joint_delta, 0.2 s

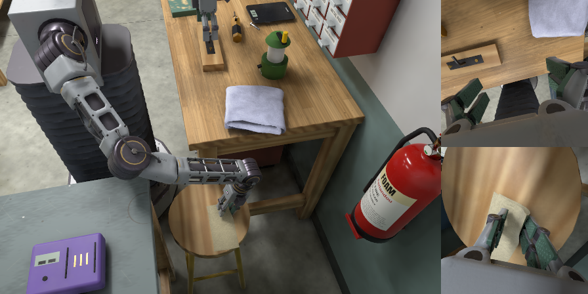R joints 38 56 -58 64 70 -85 -92, 478 -550 662, -33 -4 -94, 94 9 -33, 36. L joints 105 11 -86 87 104 -97 78, 500 -89 1140, 0 0 -100, 0 -100 0, 112. Torso joints 346. Camera 329 -1107 1798, 13 60 -79, 98 -21 1

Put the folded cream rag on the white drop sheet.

R493506505507503514505488
